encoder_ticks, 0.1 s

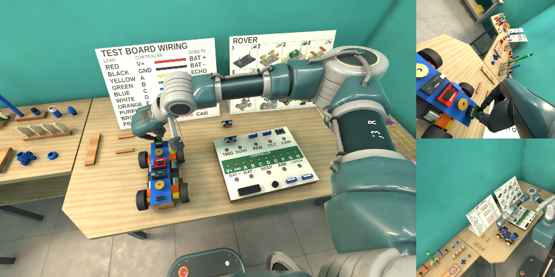R joints 90 30 -98 112 72 -45 -4, 476 96 904, 29 -2 -96, 4 100 -1, 1, tips 15 34 124, 16 55 125, 6 45 63, -10 42 56, -22 42 51. Torso joints 644. Base. Head -10 54. Camera 125 -14 1355, 57 -10 -82, -17 -99 0
3068,2384,934,3320,2870,1536,1997,1,15,34,124,16,55,125,6,45,63,-10,42,56,-22,42,51,644,0,0,2048,1939,2667

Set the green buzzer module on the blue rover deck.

3063,2381,932,3319,2858,1538,2002,0,17,47,120,18,42,121,6,45,63,-10,42,57,-21,41,51,644,0,0,2048,1938,2667
